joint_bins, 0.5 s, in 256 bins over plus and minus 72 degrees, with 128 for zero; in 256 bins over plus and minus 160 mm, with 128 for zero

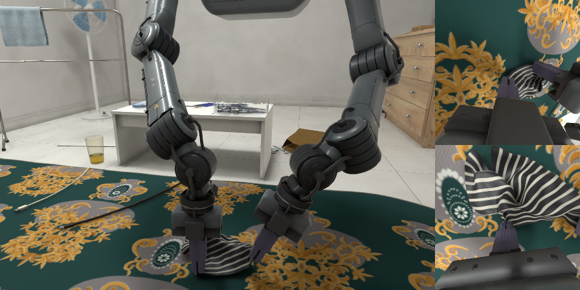R joints 40 -2 -68 32 -42 -39 85, 491 -27 171, 9 2 -100, -16 99 0, 2. L joints 20 14 -31 59 -53 -34 71, 464 90 202, 9 -44 -89, -7 -90 43, 3. Torso joints 8. Base. Camera 977 156 584, -92 -26 -29, -27 96 -1

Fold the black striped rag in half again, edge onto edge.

117 160 133 200 119 106 160 0 111 138 128 176 136 104 145 16 128 128 128 128
